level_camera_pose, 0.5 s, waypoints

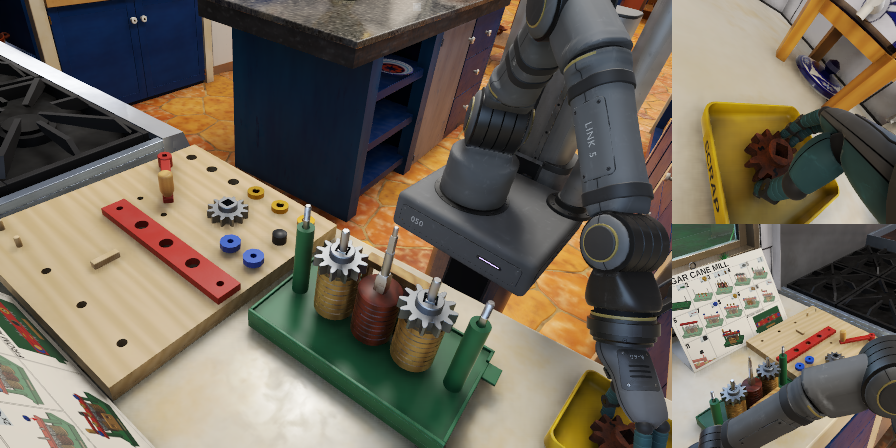R 367 453 252, 15 99 -5, -10 -4 -99, 58, tips 13 7 105, 18 79 106, 3 75 106. Base. Camera 471, 7 61 79, 99 -11 0
R592613313515599495490496401058t500500500i500500500m500500500 B500500500

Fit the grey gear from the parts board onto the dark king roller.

R592613313515599495490497401079t500487500i500506500m500509500
